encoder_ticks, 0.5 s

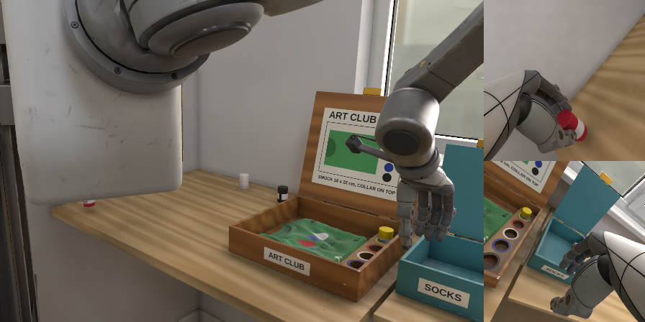R joints 103 41 -116 116 -138 48 -74, 542 -70 177, 0 0 -100, 95 30 0, 49, tips 13 18 134, 25 84 135, 7 83 135, -11 84 131. L joints -52 23 25 116 -11 -64 85, 56 716 65, -1 24 -97, 3 -97 -24, 29, tips 15 -28 134, 25 -73 135, 7 -74 135, -11 -67 132. Torso joints 798. Base. Camera -4 -558 471, 39 89 -25, 92 -40 2
3223,2518,723,3369,480,2591,1202,49,13,18,134,25,84,135,7,83,135,-11,84,131,1459,2311,2338,3373,1920,1325,3017,29,15,-28,134,25,-73,135,7,-74,135,-11,-67,132,798,0,0,2048

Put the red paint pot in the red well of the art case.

3224,2519,723,3370,481,2591,1202,49,13,18,134,25,84,135,7,83,135,-11,84,131,1436,2403,2318,3483,1981,1319,2954,14,15,-41,131,25,-66,133,7,-70,134,-11,-67,132,797,0,0,2048
